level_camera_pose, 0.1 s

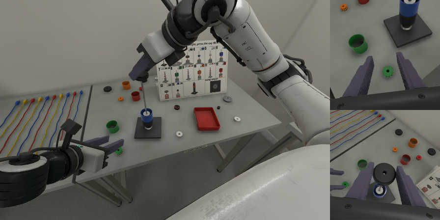R -78 198 360, -58 71 41, 57 0 82, 48. L -190 412 241, 18 71 68, 97 0 -25, 50. Base. Head -25 46. Camera 494, 0 72 70, 100 0 0
R481550340442571541557500582048 L453603310518571568597500475050 B500500500 E500500

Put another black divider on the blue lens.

R481551340442571541557500582044
